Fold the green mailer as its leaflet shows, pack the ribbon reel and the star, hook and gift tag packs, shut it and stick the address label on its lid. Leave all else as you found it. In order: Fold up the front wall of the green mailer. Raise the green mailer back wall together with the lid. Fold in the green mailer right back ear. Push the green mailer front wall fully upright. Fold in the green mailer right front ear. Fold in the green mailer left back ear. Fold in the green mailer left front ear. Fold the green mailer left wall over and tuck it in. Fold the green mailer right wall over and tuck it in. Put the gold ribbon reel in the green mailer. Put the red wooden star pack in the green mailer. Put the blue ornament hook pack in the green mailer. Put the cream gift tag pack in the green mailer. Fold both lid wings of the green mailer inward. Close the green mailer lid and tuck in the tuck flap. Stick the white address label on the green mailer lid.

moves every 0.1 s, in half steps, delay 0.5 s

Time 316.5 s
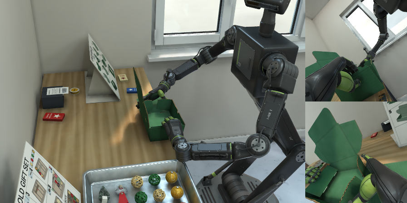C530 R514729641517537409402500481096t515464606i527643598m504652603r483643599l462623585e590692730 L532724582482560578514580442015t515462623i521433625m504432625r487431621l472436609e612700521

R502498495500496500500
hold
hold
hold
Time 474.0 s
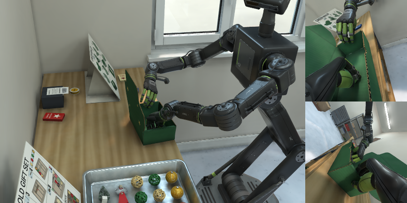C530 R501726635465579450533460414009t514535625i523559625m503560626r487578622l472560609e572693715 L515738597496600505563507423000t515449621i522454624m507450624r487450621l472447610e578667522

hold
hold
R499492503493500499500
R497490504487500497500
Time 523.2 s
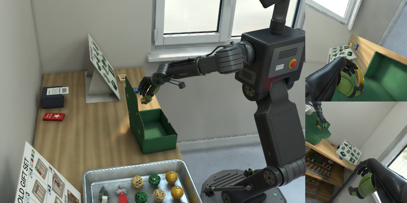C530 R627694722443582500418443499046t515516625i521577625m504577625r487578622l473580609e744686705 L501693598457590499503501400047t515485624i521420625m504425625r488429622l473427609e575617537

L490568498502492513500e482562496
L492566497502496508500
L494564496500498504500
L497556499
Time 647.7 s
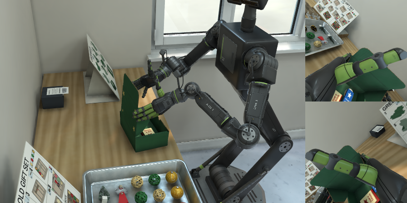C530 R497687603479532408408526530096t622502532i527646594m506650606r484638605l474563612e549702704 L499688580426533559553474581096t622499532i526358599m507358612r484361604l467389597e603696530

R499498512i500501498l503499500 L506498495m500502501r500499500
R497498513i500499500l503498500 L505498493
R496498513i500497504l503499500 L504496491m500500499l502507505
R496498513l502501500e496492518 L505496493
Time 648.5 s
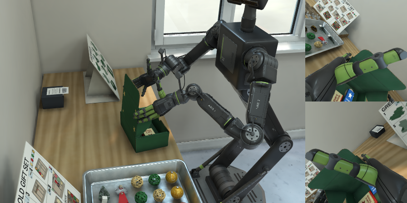C530 R496687606480532407408526529096t622502532i527643597m506644612r484638605l474563612e549702707 L500687578427532560554474580096t622499532i526359599m506361615r483360602l467388597e606694528

R489498510500494500500i500501498
R489498505498494501500i500503496
R488498504498494501500i500504495
R488496504l503499500
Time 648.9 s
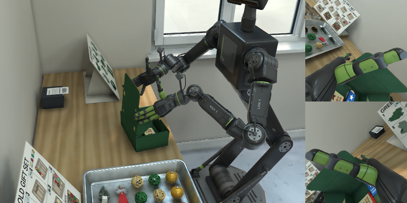C530 R494687608481531407408526528096t622502532i527642599m506640614r484638605l474564612e549700710 L501687576427531560554474580096t622499532i526359599m506360613r483360603l468394601e608693527

R488496504499496498500l503498500
R489498501500494500500l503499500
R489498501500494500500l502501500 L501498506
R489500501l502501500 L499496507
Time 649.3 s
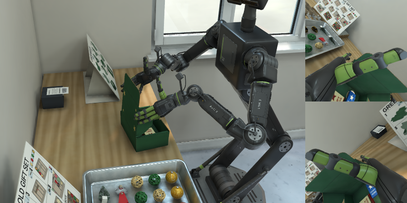C530 R492687610484531406407526524096t622502532i526640601m507640614r484638605l474564612e548699713 L501687576427532560554474580096t622499532i526359599m506360613r483360603l469394601e608693527

R487498497l502502500 L499496507
R489498492498502501500l502501500 L499498507
R495498489498506501500 L499498507
R500498487500510500500 L499496507
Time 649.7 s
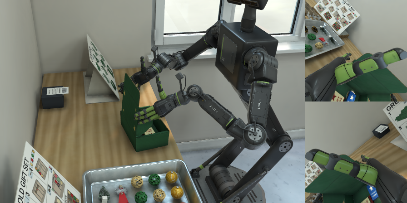C530 R489687610488531406406526520096t622502532i526641600m507640614r484638605l474563612e546697715 L501687576427532560554474580096t622499532i526359599m506360613r483360603l469394601e608693527

R504498485500514500500r500499500 L500496509
R507498483500514500500 L500498509
R509498482500512500500r499499500l503499500e502510468 L499498507
R507498483500512500500l503498500 L498498505
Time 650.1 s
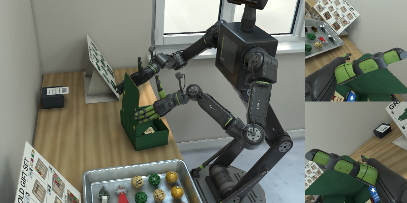C530 R487687608488530405406527520096t622502532i526641600m507640614r484638605l474564612e545696713 L500687577427532560554474580096t622499532i526359599m506360613r483360603l469394601e607694528

R506498481500512500500l503499500 L499498507
R508500480500512500500i501505494r500500501l502501500 L499498507
R508500480500512500500i501505493r501497504l502501500 L497496508
R509498482500510500500i501505493r501495506l502502500 L497496508
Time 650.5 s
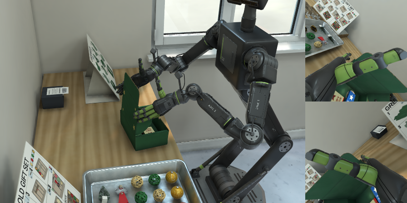C530 R487687605479531407408527529096t622502532i526641600m507640614r484637605l474564612e546699707 L500687578427532560554474580096t622499532i526359599m506360613r483360603l469394601e606695528

R509498482i500502498r501495506l502501500 L498498510
R510498484497502499500i500500499r501495505 L501498511
R510498488i500498502r501497502 L499498512m500501501
R510498488i500496504r500503496 L499498512m500502502r501501502
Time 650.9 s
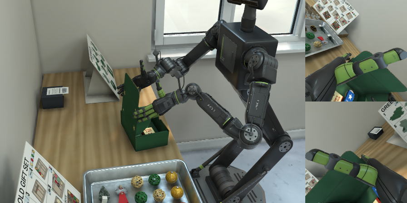C530 R487687602472531409411526537096t622502532i526643598m507641614r483638604l474563612e547701699 L500687579427532560554474580096t622499532i526359599m506360613r483360603l469393601e605695529

R508498489498498501500i500497504r499505493 Lr502502503e496498500
Rr498504494l503499500 Lr502504504
Rr498499499l503498500 Lr502505505
Ri499498502r499495505l503499500 Lr501506505l500502501
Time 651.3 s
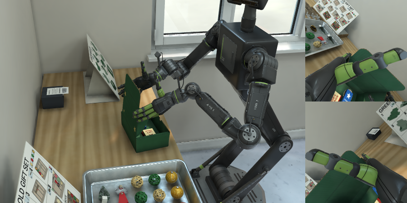C530 R488687598466531411413526542096t622502532i527645595m507641613r484639605l474564612e548702694 L499687580426532559554474580096t622499532i526359599m506358612r483360602l468392600e604696530

Ri499496504r501495506l502501500 Lm501503503
Ri499495505r501496505l502501500 L501498511r500504502
R508500498r502494507l502502500 L504498512502502504500r499503502
R513500498496496502500r503494507l502501500 L507500514r499504502
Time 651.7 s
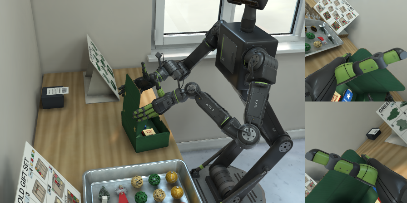C530 R488687597465531411413526543096t622502532i527643598m507645610r483643598l474564612e548703693 L499687580426532559553474581096t622499532i526358599m506357611r484360603l468392600e604695530

R515502499i499499501r503493507 L510502515500504504500r499503503l501502501
R517504498496496504500i499501499r503489509 L512504514501504506500r499504504
R519506497496496504500i499502498r502490508e509506509 L512506514501504506500r499505506
R519506497496496504500i500503498r501491507 L510506515501504506500r499506506
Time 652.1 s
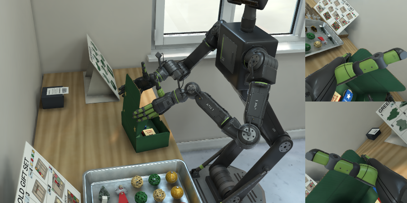C530 R488687598465531412414526543096t622502532i526640600m507644611r483640602l474563612e548703693 L499687580426532559553475581096t622499532i526358599m506357612r484361603l468392600e604695530

R518506495495496503500i501502498r499492506l503499500 L511506517501504506500r499506506
R518506495495496503500r497493505l503498500 L513506516503504505500r500506506l501501501
R519504497i501499500r495492506l503499500 L513506516503504505500
R517504498496496502500r494490507l502501500 L513506516503504505500r499507506
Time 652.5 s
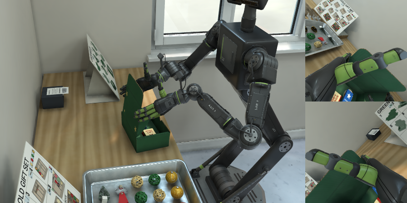C530 R490688599464529411413524543096t622502532i526640601m508643612r485639604l474564612e550704694 L501688581425531558554478581096t622499532i526358599m507357611r483360602l468392599e606697531

R517506498495496503500r493489508l502501500 L513506516503504505500
R517508498r494488509l502502500 L513506516501504506500r498504503
R517506498496496500500r494487510l502501500 L511506517r497504502l501502502
R519508497494496501500m500498502r495489509 L510506515503504505500r497503502e512504501
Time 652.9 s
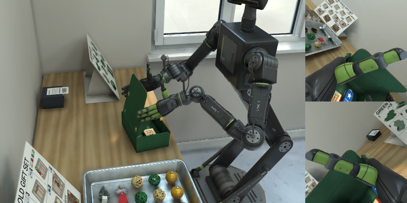C530 R492689599463527411412521543096t622502532i526642599m508643612r485639604l474563612e552706696 L503689582423529558555481582096t622499532i526358599m507357611r484360603l468391599e609698531

R519508497494496501500r496490508 L510506515501504506500r497504503
R519510497495496503500r497490508 L512506514501504506500r498505504
R519510497495498503500r498490509 L513506516501504506500r499506506l501500500
R521510496494498501500r499490509l503499500e513506507 L513508516501504506500r500506507
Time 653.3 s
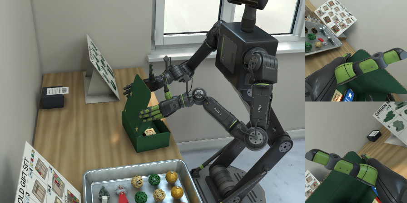C530 R494690600463525411411518542096t622502532i527641599m506642613r483638604l474564612e554707698 L506691582422527557555485582096t622499532i526358599m507357612r483360603l468391599e613700532

R519510497494496501500r499490508l503498500 L513508516501504506500r501506507
R519510497494496501500r499493506l503499500 L513508516501504506500r501508508
R519508497494496501500r498497502l502501500 L511510517501504506500r501509508
R518508495494496501500r497500499l502501500 L508508516501504506500r501506505
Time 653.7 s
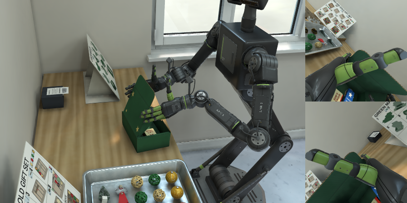C530 R497691601462522410410515542096t622502532i527641599m506642613r483637605l474564612e557709700 L508692583421524557556489582096t622499532i526358599m507357612r482360602l469393600e616701533

R514508497496496500500r496502497l502502500 L507506514503504505500r500502502
R512506496496496500500r495500498l502501500 L505504513r498500499
Rr496497502 Lr497500498
Rr500493505 Lr496498497
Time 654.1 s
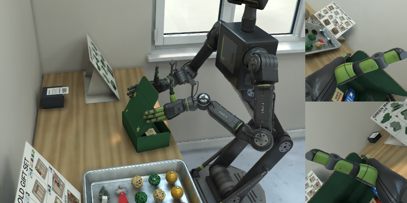C530 R499693602460519410410512542096t622502532i527641599m507642613r484638605l474563612e559710701 L510694584420522556556493583096t622499532i526358599m507357612r483359603l469392600e620703535

Rr504490509 Lr497502501
Rr507491509 L501500511503504501500r500503503
Rr508494507l503499500 Lr502503504
R506500495r509494506l503498500 Lr504503504
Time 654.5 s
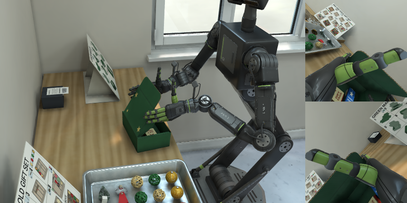C530 R501694602460517410410511542096t622502532i527641599m508644611r480641601l474564612e562711703 L511695585419520556556495583096t622499532i526358599m508357611r484358601l469392600e623705537

Rr508491508l503499500 Li501501501r506505506l500501501
Rr506489509l502501500 Lr508507507
Rr503487510l502501500 Lr508509508
Rr499489508l502502500 L501498511i499501501r507511509l500501501
